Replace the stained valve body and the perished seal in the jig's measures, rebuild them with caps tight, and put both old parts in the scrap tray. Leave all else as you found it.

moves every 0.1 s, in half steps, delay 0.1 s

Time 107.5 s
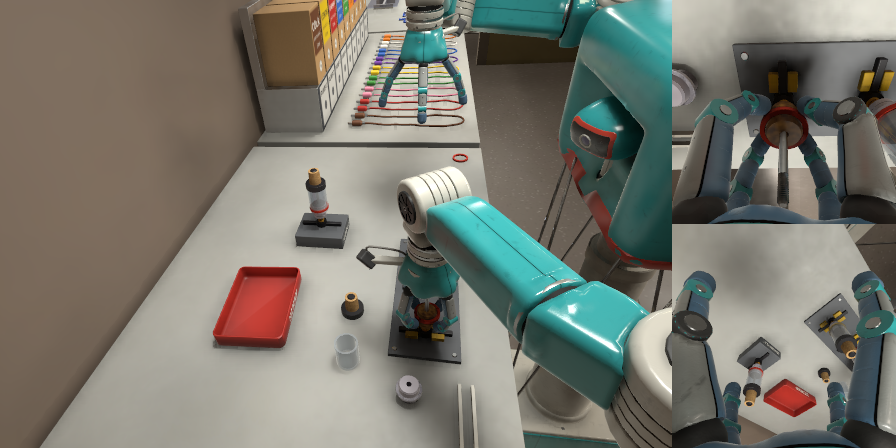C538 R533575433500600500483500401126t500427623i572500623m500572623r428500623e559551494 L523624350500600500447500585035t500524623i524500624m500476624r475500623e553567285

Lt500490496i485500494m500514494r514500494
Lm500513495r513500495
Li487500495
hold
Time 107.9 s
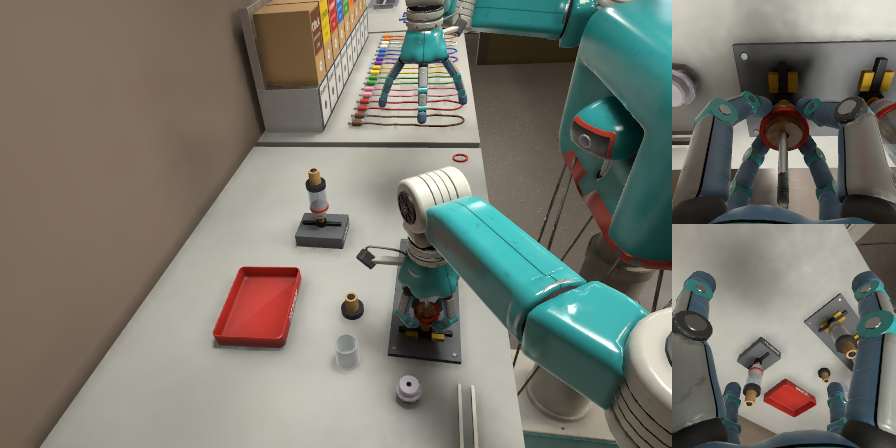C538 R533575433500600500483500401126t500427623i572500623m500572623r428500623e559551494 L523624350500600500447500585032t500523622i522500623m500477623r477500623e553567285

hold
L502494500
L502490500
L502488500
L502490500
L502492500
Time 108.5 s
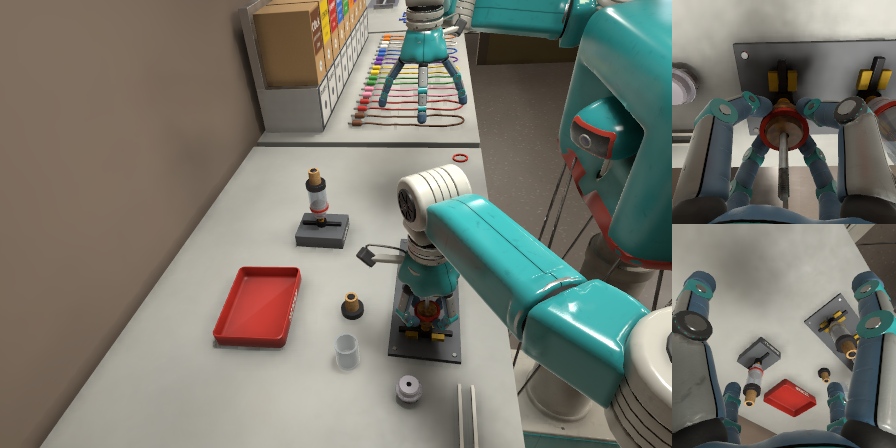C538 R533575433500600500483500401126t500427623i572500623m500572623r428500623e559551494 L523623350500600500447500585032t500523622i522500623m500477623r477500623e553567285

hold
hold
hold
L502500500
L502502500
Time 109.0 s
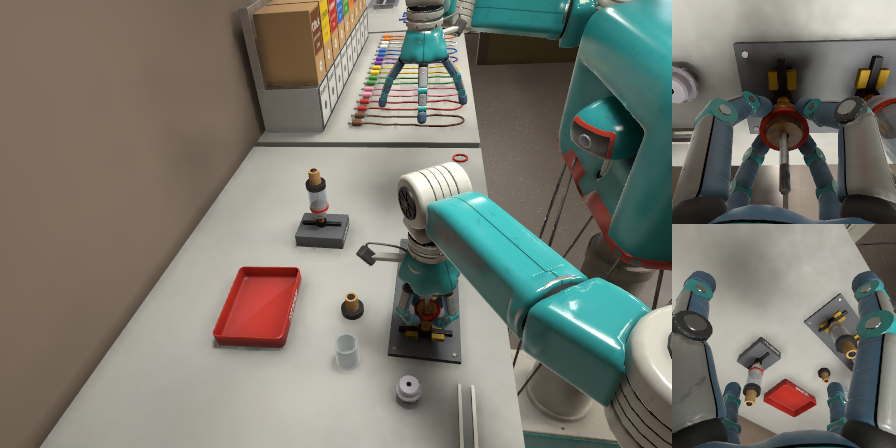C538 R533575433500600500483500401126t500427623i572500623m500572623r428500623e559551494 L523623350500600500447500585032t500523622i522500623m500477623r477500623e553567285

L502504498
L502504498
hold
hold
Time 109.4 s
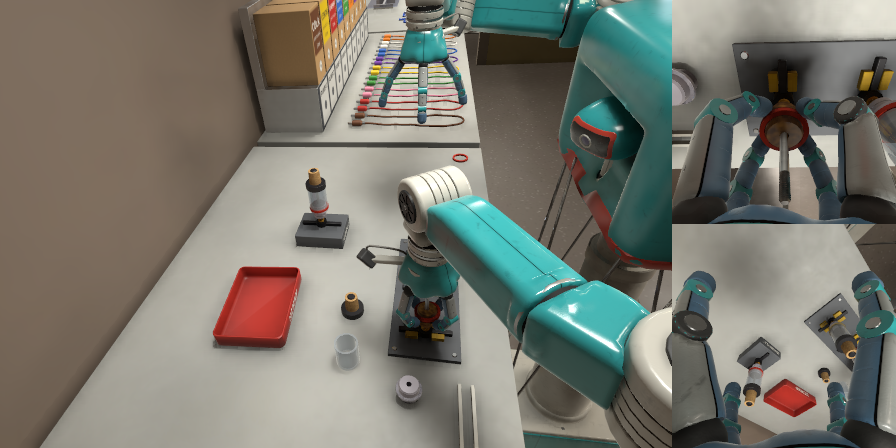C538 R533575433500600500483500401126t500427623i572500623m500572623r428500623e559551494 L523625350500600500447500585032t500523622i522500623m500477623r477500623e554567284

hold
Lt500496499i493500498m500506498r507500498
Lt500499500i499500500m500501500r501500500
Lt500501500i501500500m500499500r499500500
Lt500503500i503500500m500497500r497500500
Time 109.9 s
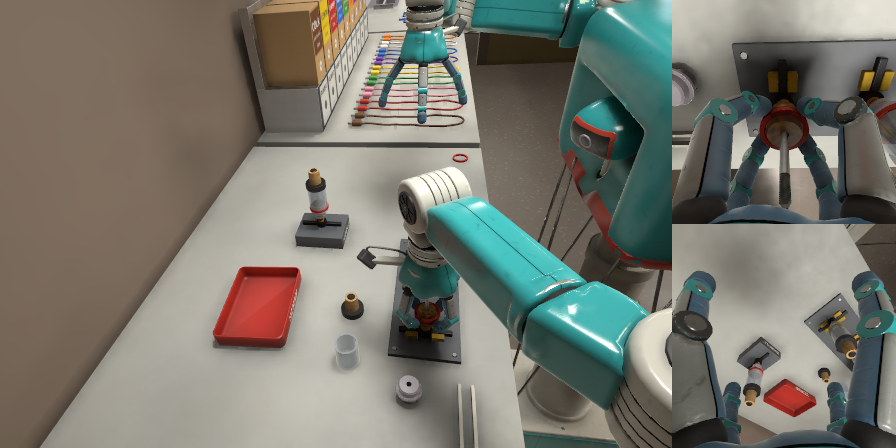C538 R533575433500600500483500401126t500427623i572500623m500572623r428500623e559551494 L523625350500600500447500585034t500524623i524500623m500476623r476500623e553567284

Lt500504500i504500500m500496500r496500500
Lt500505500i506500500m500495500r495500500
Lt500504500m500495500
Lr497500500
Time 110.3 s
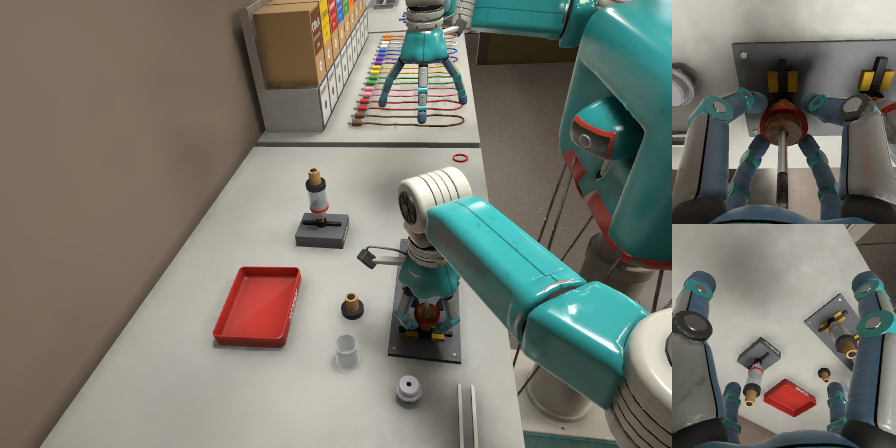C538 R533575433500600500483500401126t500427623i572500623m500572623r428500623e559551494 L523625350500600500447500585044t500529623i529500623m500471623r471500623e553567284

hold
Lt500501500
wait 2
L502494500
L502490500
L502488500
L502488500
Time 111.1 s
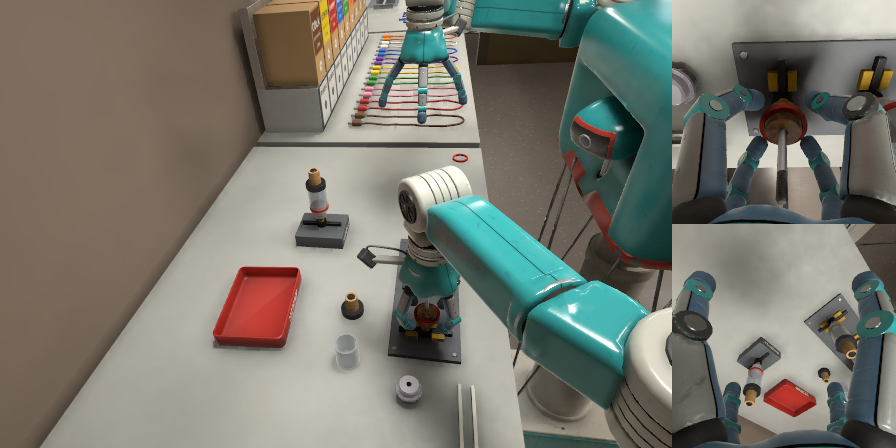C538 R533575433500600500483500401126t500427623i572500623m500572623r428500623e559551494 L523624350500600500447500585048t500531623i530500623m500469623r470500623e553567284

hold
hold
hold
Lt500492500i491500500m500508500r508500500
Lt500498499i497500499m500503499r503500499
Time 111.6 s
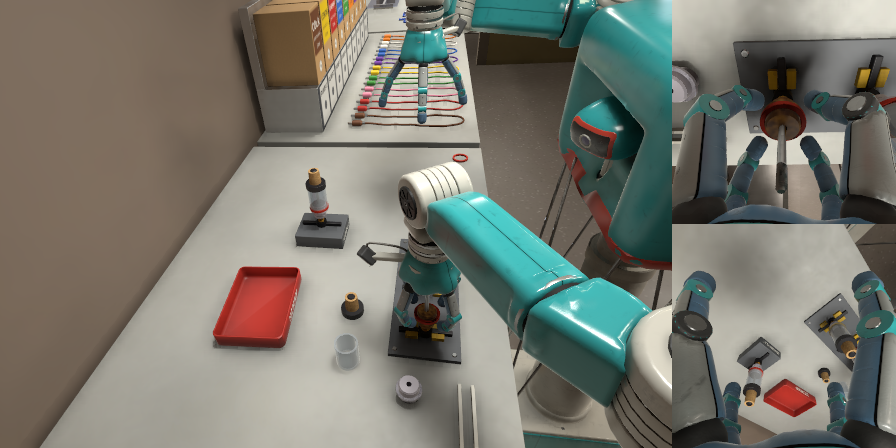C538 R533575433500600500483500401126t500427623i572500623m500572623r428500623e559551494 L523623350500600500447500585047t500530623i530500623m500470623r470500623e553567284

Lt500495498i491500497m500508497r508500497
Lt500496500i495500500m500505500r505500500
L502496498t500497501i501500501m500502501r498500501
Lt500502500i499500500m500499500r500500501
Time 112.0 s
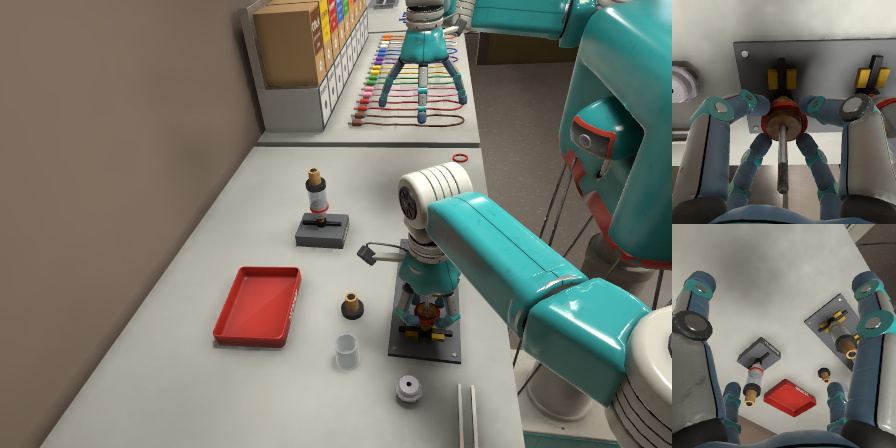C538 R533575433500600500483500401126t500427623i572500623m500572623r428500623e559551494 L523623350500600500447500585036t500525623i525500623m500475623r475500623e553567284

Lt500499499i493500497m500505498r506500498
Lt500497498i491500496m500507497r508500497
Lt500496499i493500498
Lm500505499
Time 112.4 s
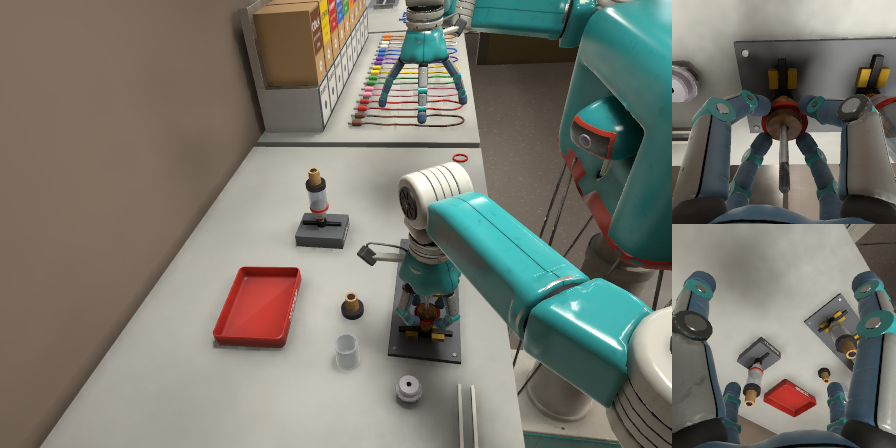C538 R533575433500600500483500401126t500427623i572500623m500572623r428500623e559551494 L523623350500600500447500585035t500525622i524500622m500476622r476500623e554567284

Lr506500498
Li493500498
Lm500506498
L500494500t500496499i492500497
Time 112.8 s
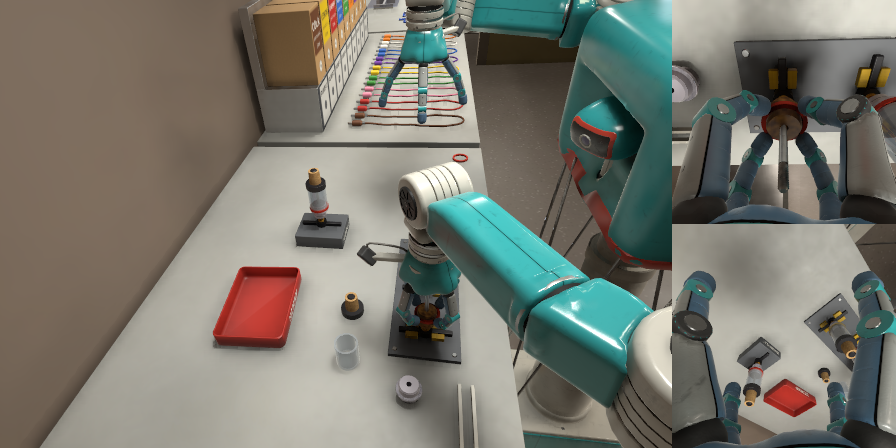C538 R533575433500600500483500401126t500427623i572500623m500572623r428500623e559551494 L523623350500600500447500585035t500525622i524500623m500476622r476500622e554567284

L500492502r507500498
L502490502
L502490500
L502490498t500497499i494500498m500505498r506500498
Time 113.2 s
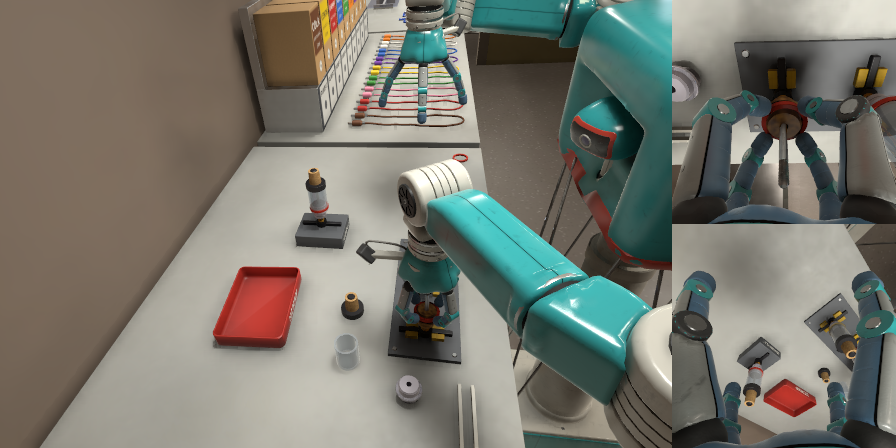C538 R533575433500600500483500401126t500427623i572500623m500572623r428500623e559551494 L523622350500600500447500585034t500524622i523500622m500477622r477500622e553566285

Lt500498500i496500499m500504499r504500499
Lt500499500i496500499r504500499
Lm500503499
hold
Lt500501500i497500499m500502499r503500499
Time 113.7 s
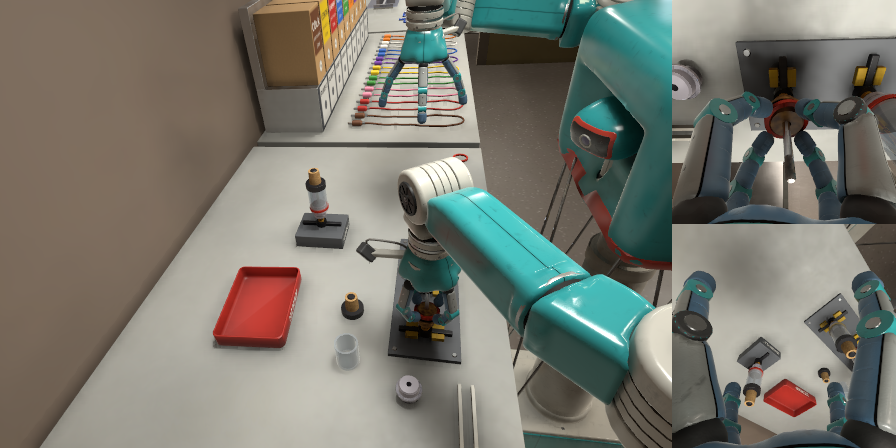C538 R533575433500600500483500401126t500427623i572500623m500572623r428500623e559551494 L523621350500600500447500585030t500522622i522500622m500478622r478500622e553566284

Lt500504501i502500500m500498501r498500500
Lt500508501i507500501m500493501r493500501
Lt500508501i508500501m500492501r492500501
Li507500501
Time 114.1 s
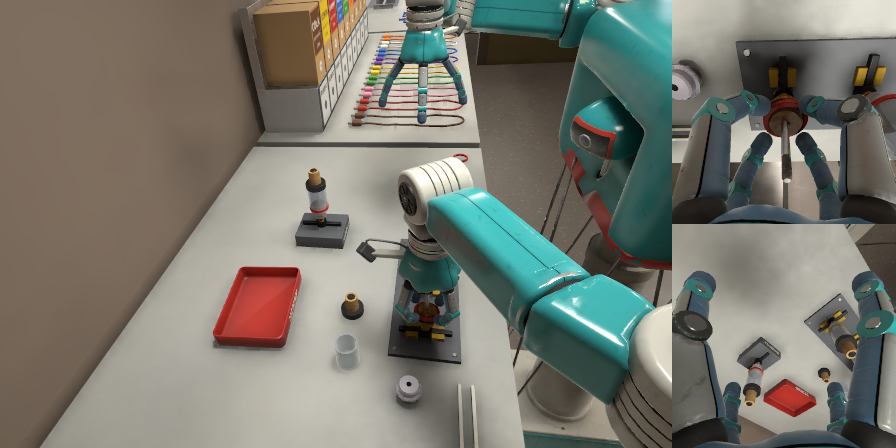C538 R533575433500600500483500401126t500427623i572500623m500572623r428500623e559551494 L523621350500600500447500585042t500528623i527500623m500473623r473500623e553566284

Li504500500
Lm500498500r498500500
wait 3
L502500500
L502502500
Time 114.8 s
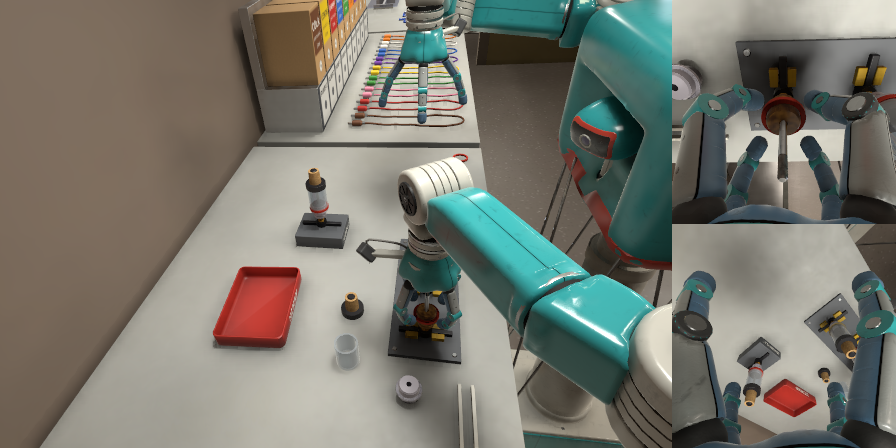C538 R533575433500600500483500401126t500427623i572500623m500572623r428500623e559551494 L523621350500600500447500585048t500531623i531500623m500469623r469500623e553566284

L502506498
L502506498
L502506498
L500502500
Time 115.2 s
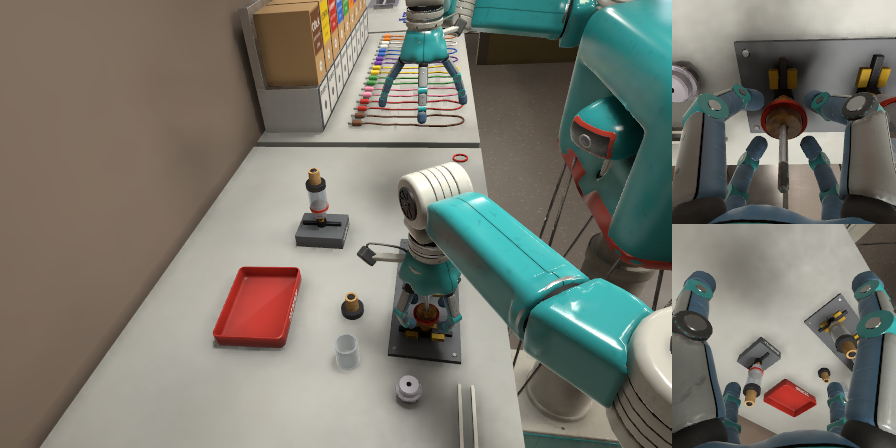C538 R533575433500600500483500401126t500427623i572500623m500572623r428500623e559551494 L523623350500600500447500585048t500531623i531500623m500469623r469500623e554567284

L500500500
hold
hold
hold
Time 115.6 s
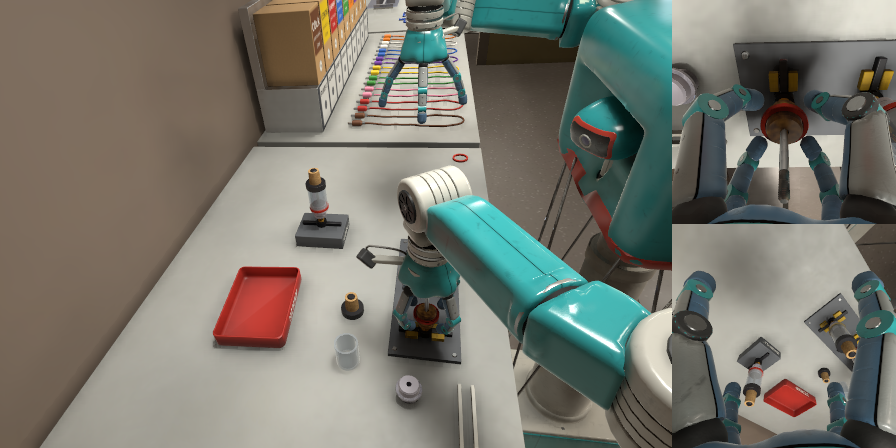C538 R533575433500600500483500401126t500427623i572500623m500572623r428500623e559551494 L523624350500600500447500585048t500531623i531500623m500469623r469500623e554567284

L502494500
L502492500
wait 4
L500498498
hold
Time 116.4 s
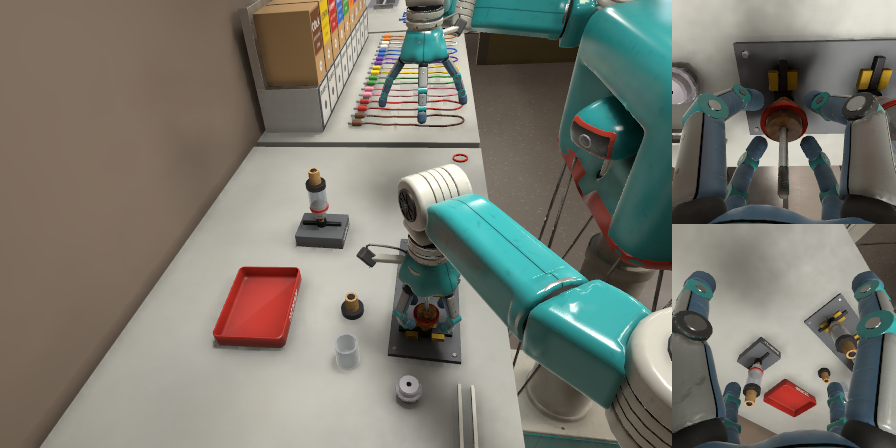C538 R533575433500600500483500401126t500427623i572500623m500572623r428500623e559551494 L523624350500600500447500585048t500531623i531500623m500469623r469500623e554567284

hold
hold
Lt500491500i492500500m500508500r509500500
L502496500t500498499i498500499m500502499r503500499
Lt500494498i492500498m500508498r509500497
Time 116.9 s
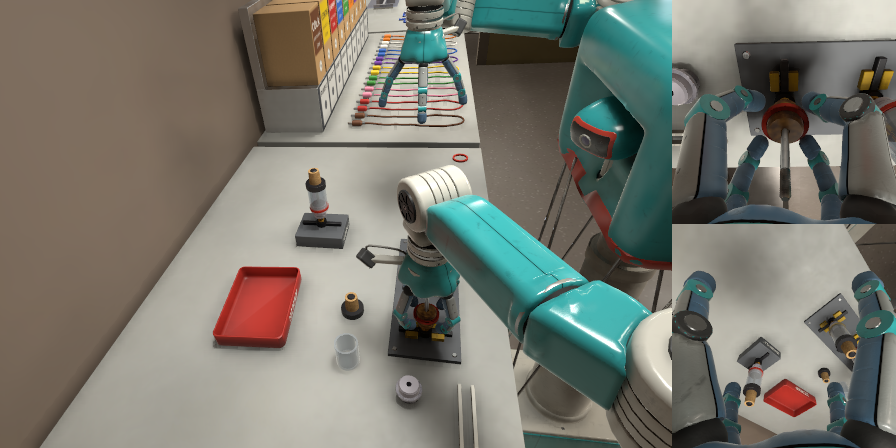C538 R533575433500600500483500401126t500427623i572500623m500572623r428500623e559551494 L523624350500600500447500585039t500526623i527500623m500473623r474500623e554567284

Lt500495500i496500500m500504500r505500500
Lt500497501i497500501m500503501r503500501
Lt500501500i499500500m500501500r501500500
Lt500498498i494500497m500506497r506500497
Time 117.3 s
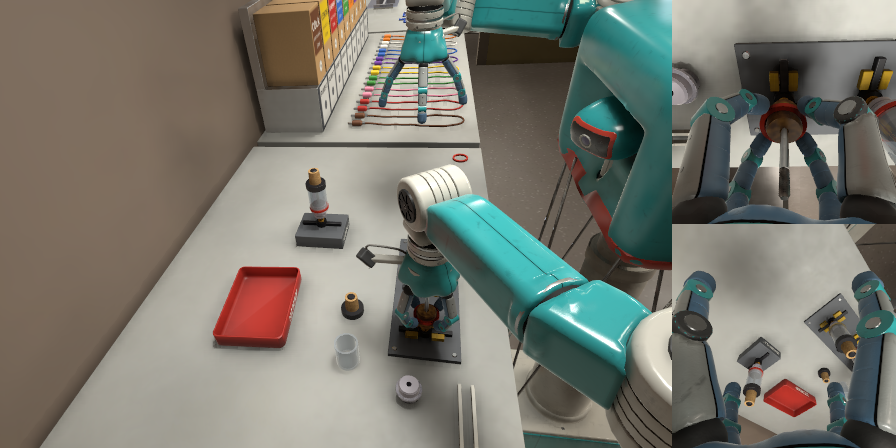C538 R533575433500600500483500401126t500427623i572500623m500572623r428500623e559551494 L523624350500600500447500585036t500525623i525500623m500475623r476500623e554567284

Lt500496498i493500497m500507497r507500497
hold
Li494500498m500505498
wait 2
L502494500
L502492500
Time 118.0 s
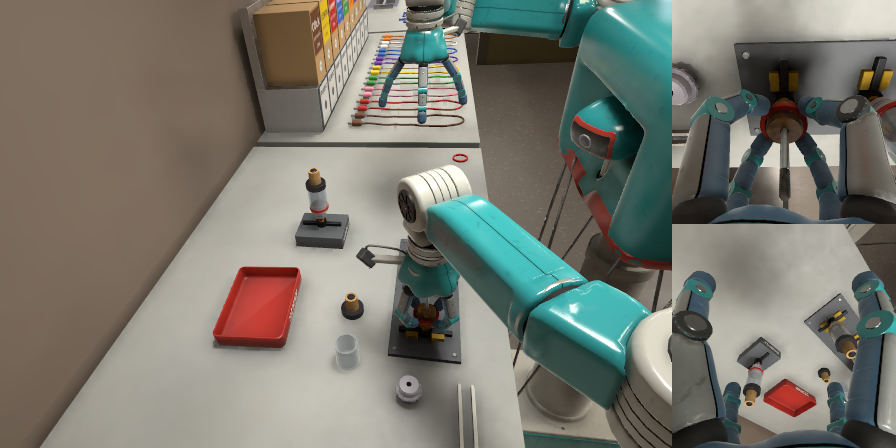C538 R533575433500600500483500401126t500427623i572500623m500572623r428500623e559551494 L523624350500600500447500585035t500524623i524500622m500476622r476500623e554567284

L502490500
L502488500
hold
hold
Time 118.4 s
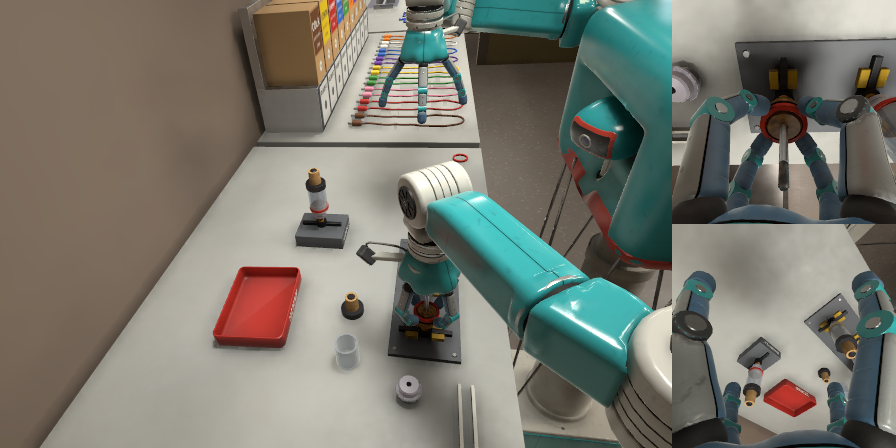C538 R533575433500600500483500401126t500427623i572500623m500572623r428500623e559551494 L523622350500600500447500585035t500524623i524500622m500476622r476500623e553567284

hold
L502490500
L502482498
L502474498
L502468500
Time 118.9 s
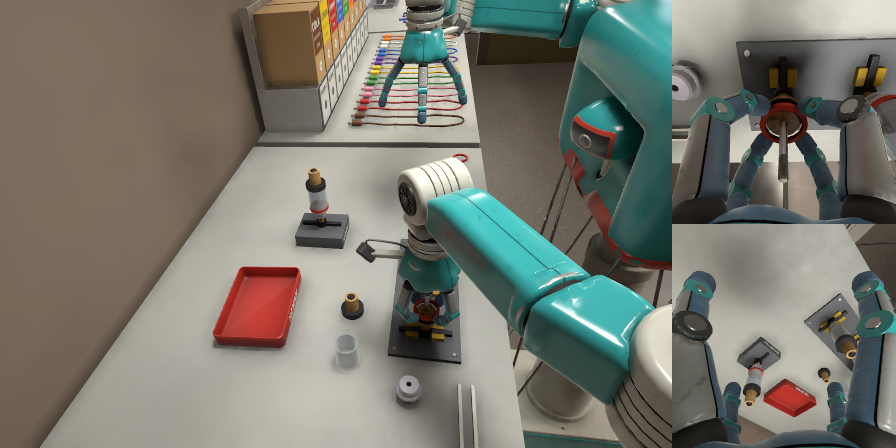C538 R533575433500600500483500401126t500427623i572500623m500572623r428500623e559551494 L523620350500600500447500585035t500524623i524500622m500476622r476500623e554565284

L502462500
L502456500
L502448500
L500442498
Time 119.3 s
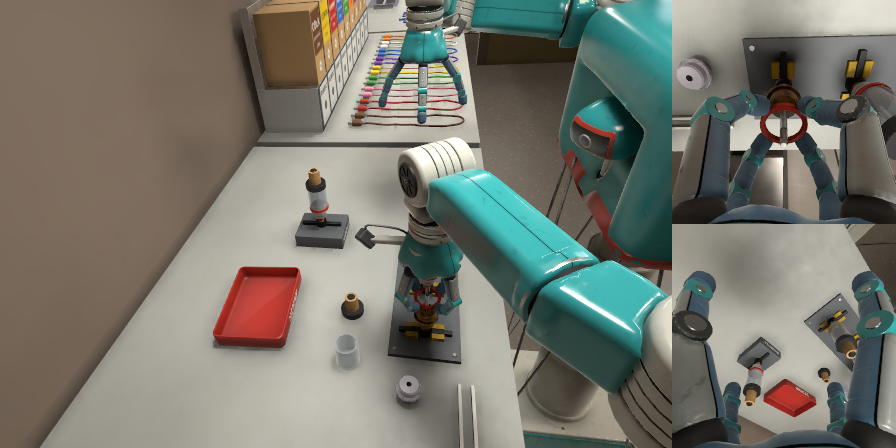C538 R533575433500600500483500401126t500427623i572500623m500572623r428500623e559551494 L523612350500600500447500585035t500524623i524500622m500476622r476500623e553561284

L498442489
L496446477
L486464461
L478482448
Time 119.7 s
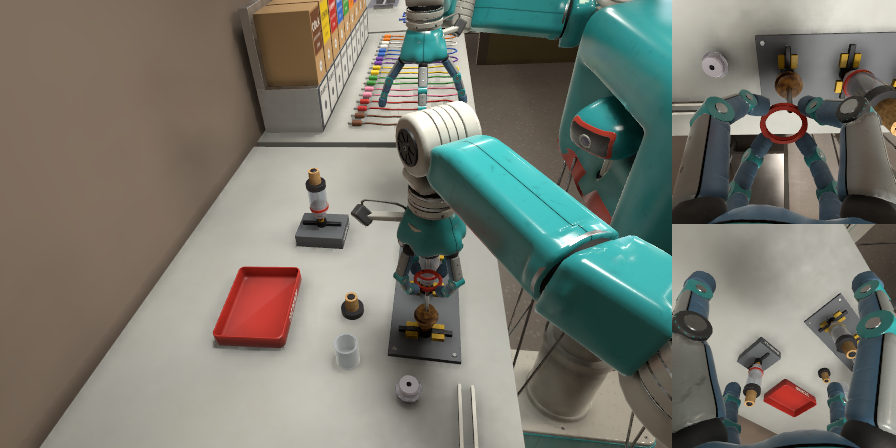C538 R533575433500600500483500401126t500427623i572500623m500572623r428500623e559551494 L522601347500600500447500585035t500524623i524500622m500476622r476500623e556556282

L477494444
L479496444
L480496446
L480498446i494501498m500504499r507501497
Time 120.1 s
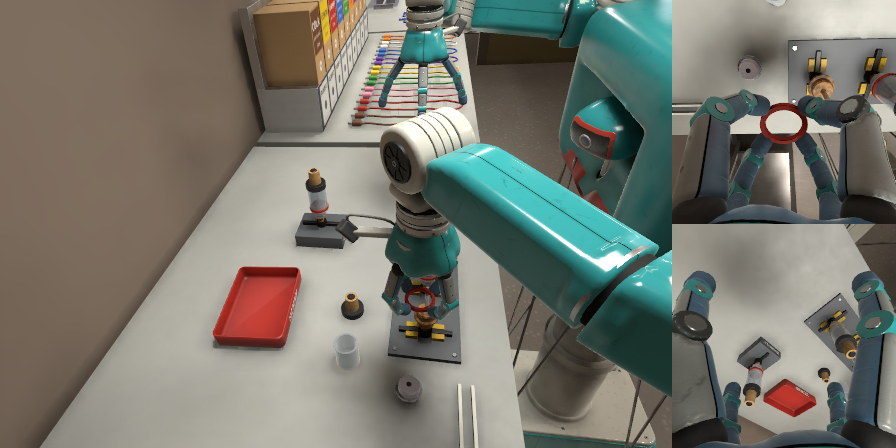C538 R533575433500600500483500401126t500427623i572500623m500572623r428500623e559551494 L516600335500600500447500585035t500524623i524500622m500476622r476500623e561555277

L483512453
L486526463e514500490
L493542481
L499552494
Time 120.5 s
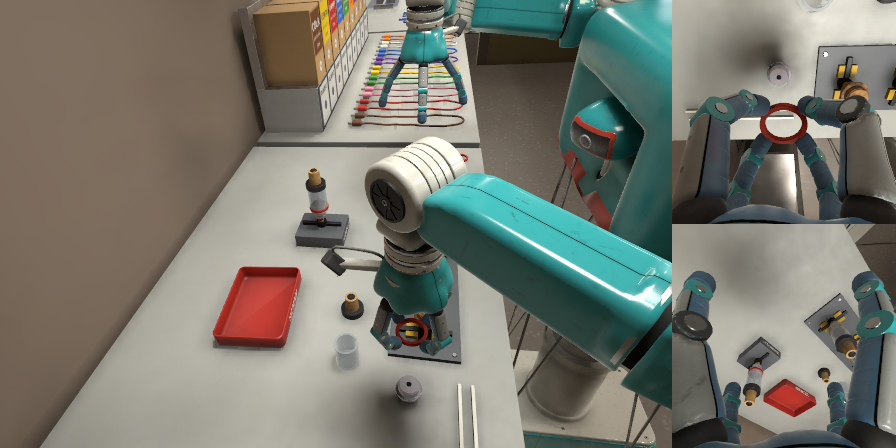C538 R533575433500600500483500401126t500427623i572500623m500572623r428500623e559551494 L513605326500600500447500585035t500524623i524500622m500476622r477500622e564555275

L502554498
L504554499
L504550499
L502544498
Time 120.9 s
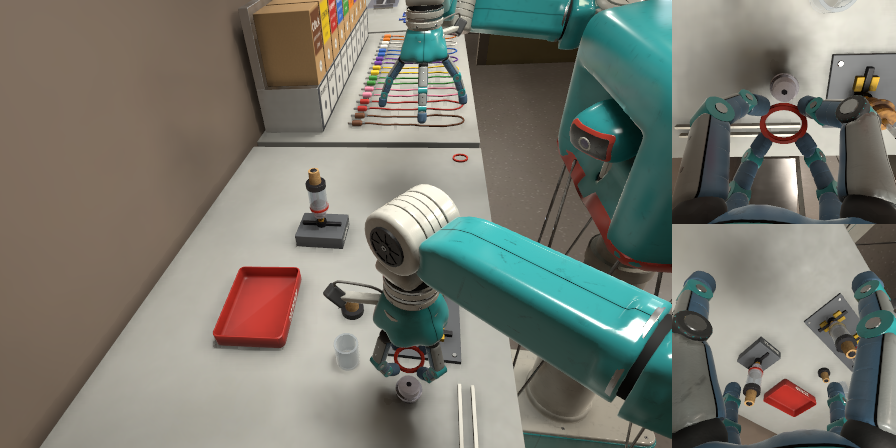C538 R533575433500600500483500401126t500427623i572500623m500572623r428500623e559551494 L513617325500600500447500585035t500524623i524500622m500476622r477500622e564560274

L500534500i494501498r506501497
L500528500i494501498r506501497
L502520500i494501498r506501498
L502514500
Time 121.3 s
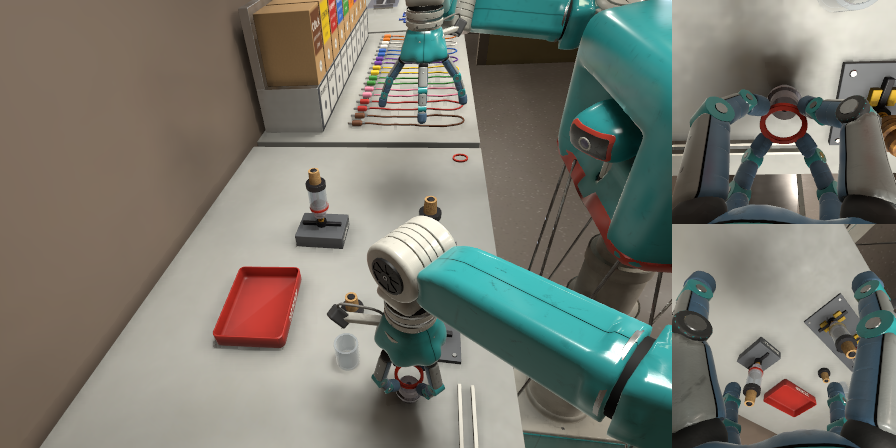C538 R533575433500600500483500401126t500427623i572500623m500572623r428500623e559551494 L513625325500600500447500585035t500524623i524500622m500476622r477500622e564563275

L502506500
hold
hold
L502498500i494501498r506501498
L502500500t500496498i494501498r506501498
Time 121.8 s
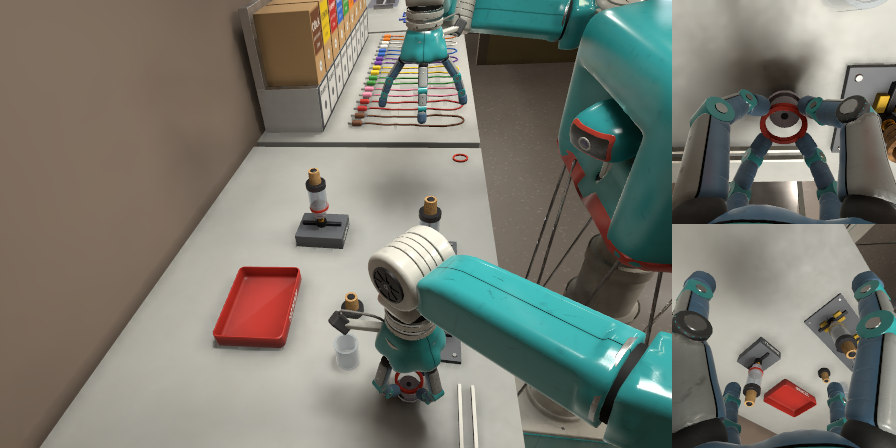C538 R533575433500600500483500401126t500427623i572500623m500572623r428500623e559551494 L513627325500600500447500585035t500524623i524500622m500476622r476500622e564564275

L502504500i494501498r506501498
L502506500i494501498r506501498
L502506500i494501498r506501498
L500506500i494501498r506501498
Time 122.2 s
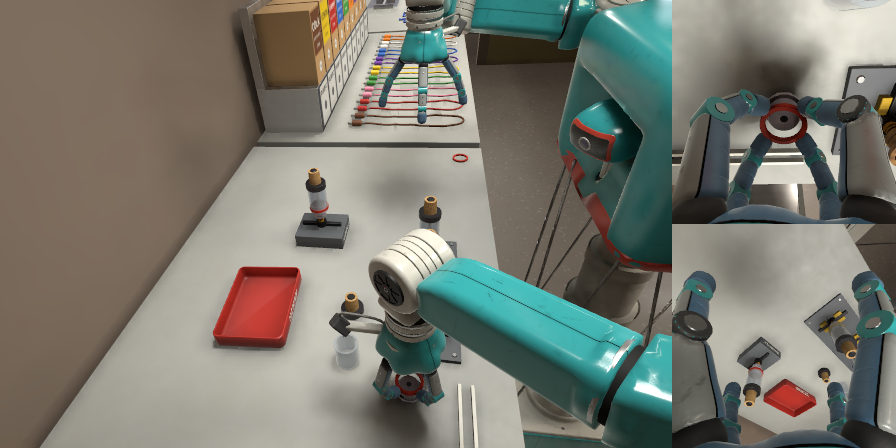C538 R533575433500600500483500401126t500427623i572500623m500572623r428500623e559551494 L513629325500600500447500585035t500524622i524500622m500476622r476500622e564565275

L500508500i494501498r506501498
L502508500t500497499i494501498r506501498
L502504500i494501498r506501498
L502502498i494501498r506501498
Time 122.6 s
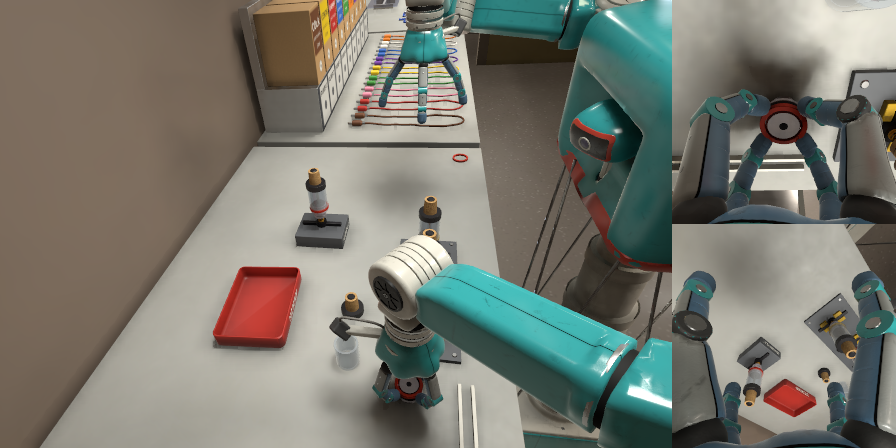C538 R533575433500600500483500401126t500427623i572500623m500572623r428500623e559551494 L513631325500600500447500585035t500524622i524500622m500476622r476500622e563566275

Li494501498r506501498
Li494501498r506501498
L500496500i494501498r506501498
Li494501498r506501498
Li495501498r506501498
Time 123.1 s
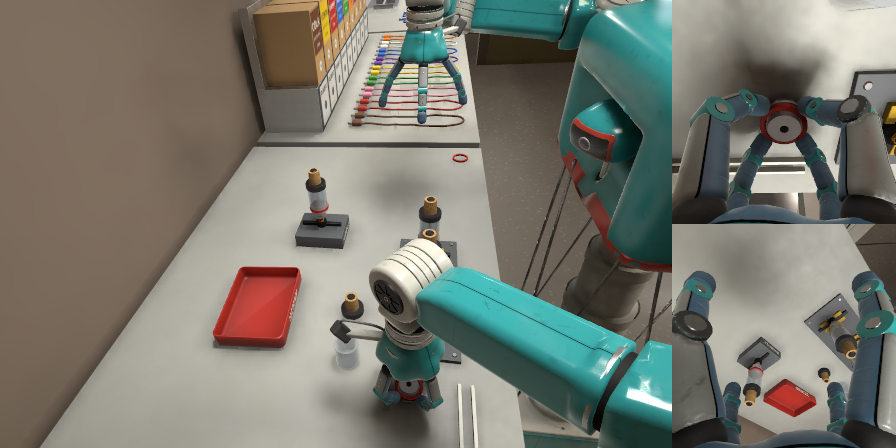C538 R533575433500600500483500401126t500427623i572500623m500572623r428500623e559551494 L512632325500600500447500585035t500524622i524500622m500476622r476500622e563566275

Lt500499499i498501499m500502499r503501499
Lt500501500i501500500m500499500r499500500
Lt500502500i502500500m500498500r498500500
Lt500503500i503500500m500497500r497500500
Lt500504500i504500500m500496500r496500500
Lm500496500r496500500
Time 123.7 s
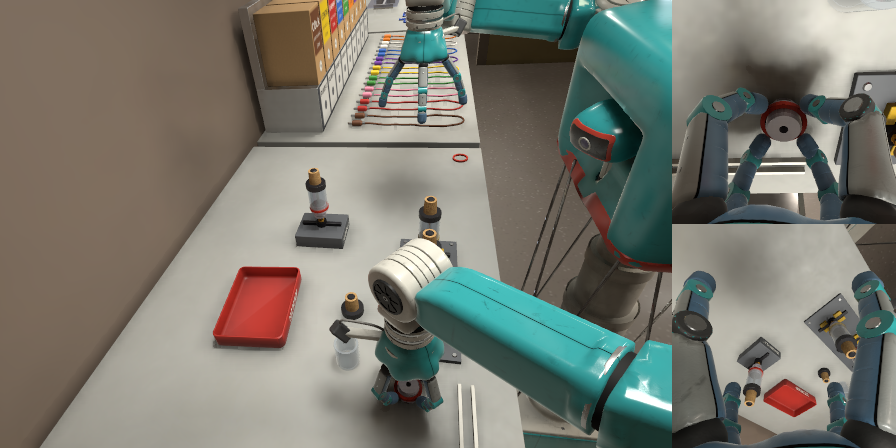C538 R533575433500600500483500401126t500427623i572500623m500572623r428500623e559551494 L512632325500600500447500585042t500528622i528500622m500473622r473500622e563566275

Lt500503501i503500501m500496501r496500501
Lr497500501
Lt500502501
Li501500500m500499500r498500500
hold
Li501500500r499500500
hold
L502492500
L502484502
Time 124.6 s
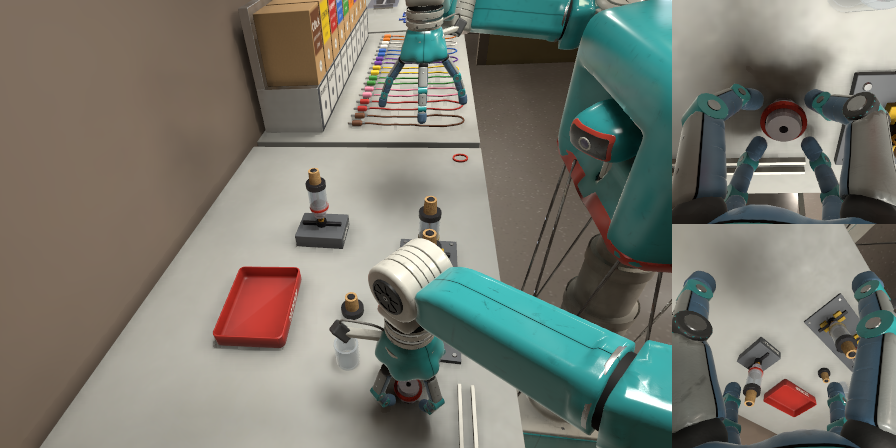C538 R533575433500600500483500401126t500427623i572500623m500572623r428500623e559551494 L512632325500600500447500585049t500531623i531500623m500469623r468500623e563566275

L502474500
L502464500
L502452498
L500444498
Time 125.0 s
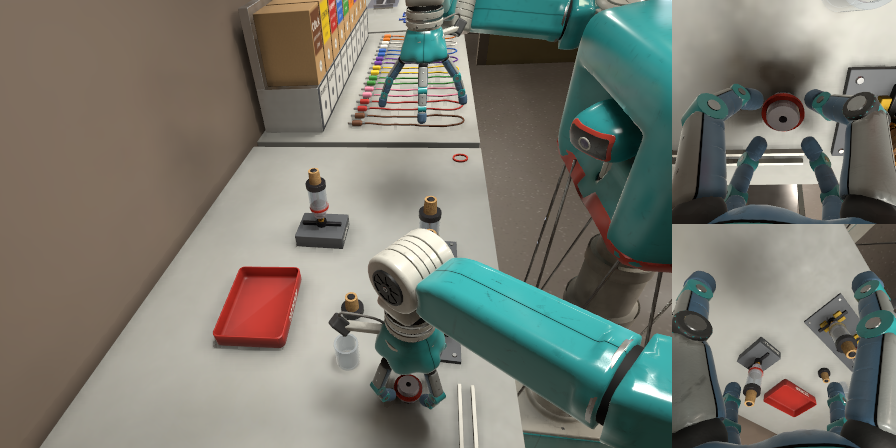C538 R533575433500600500483500401126t500427623i572500623m500572623r428500623e559551494 L512626325500600500447500585049t500531623i531500623m500469623r468500623e564563275

L498436500
L498428502
L500426502
L503426505
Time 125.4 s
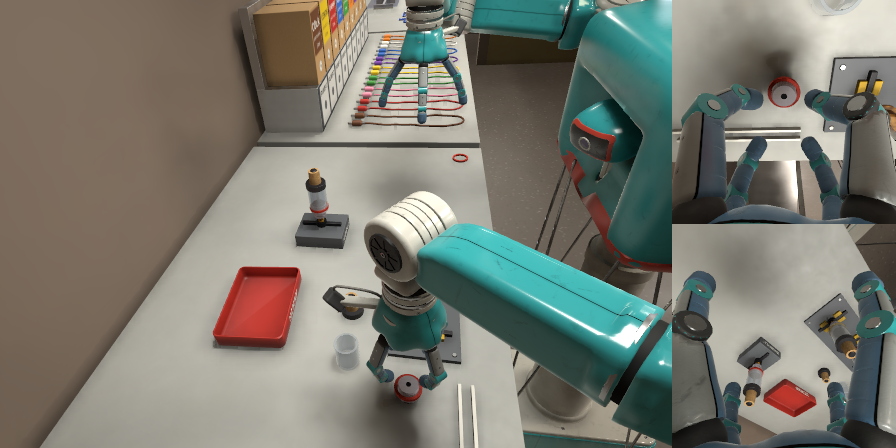C538 R533575433500600500483500401126t500427623i572500623m500572623r428500623e559551494 L512612326500600500447500585049t500531623i531500623m500469623r468500623e564558275

L511438518
L520454536
L526474553
L528488563e474496522
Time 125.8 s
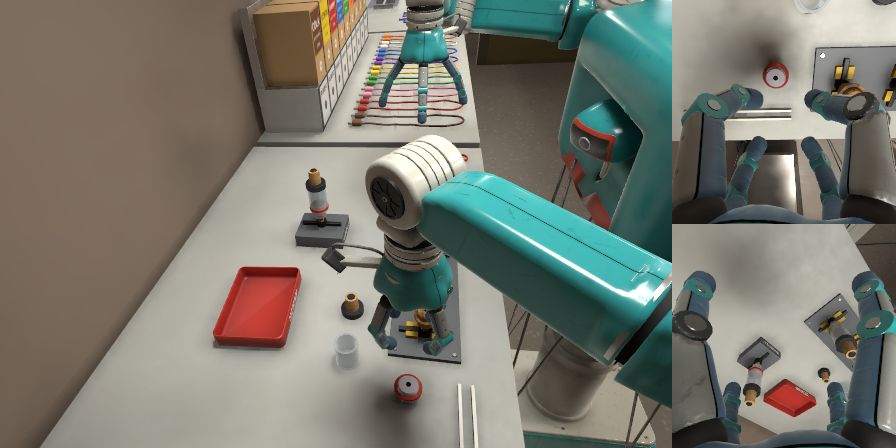C538 R533575433500600500483500401126t500427623i572500623m500572623r428500623e559551494 L515601331500600500447500584049t500531623i531500623m500469623r468500623e561555277

L529496570
L531498570
L528512561
L522530548
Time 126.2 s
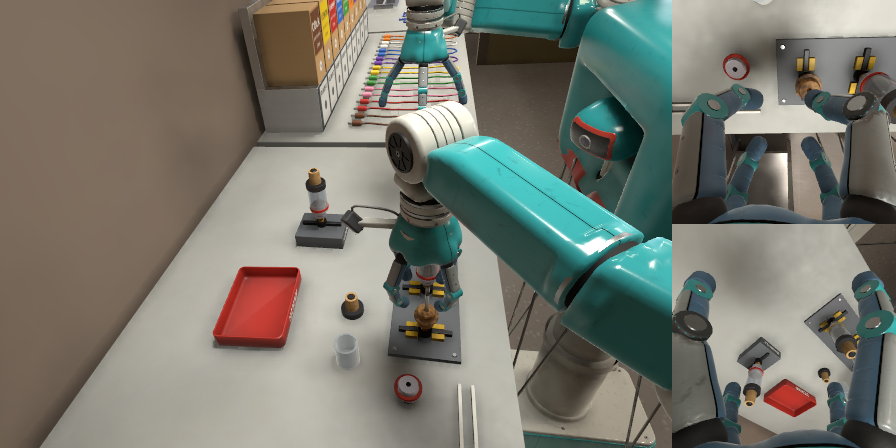C538 R533575433500600500483500401126t500427623i572500623m500572623r428500623e559551494 L521601346500600500447500585049t500531623i531500623m500469623r468500623e555556283

L516550527
L507562507
L502562498
L500556498
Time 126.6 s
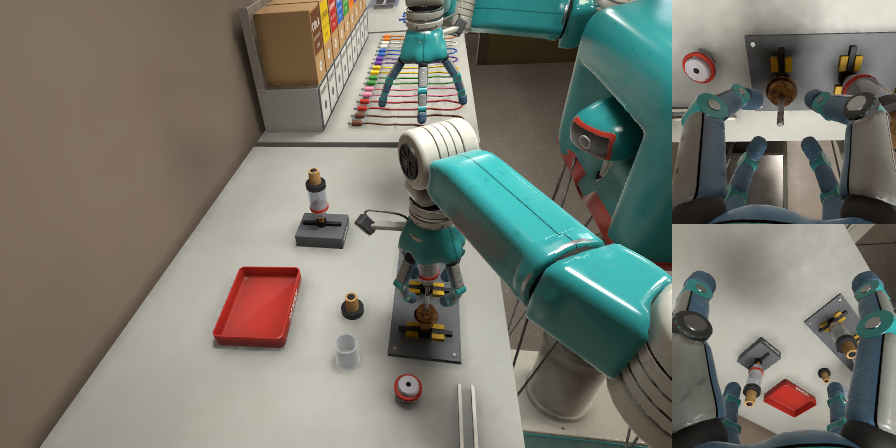C538 R533575433500600500483500401126t500427623i572500623m500572623r428500623e559551494 L523613350500600500447500584049t500531623i531500623m500469623r468500623e553563285

L500546500
L500538500
L502526498
L502518498
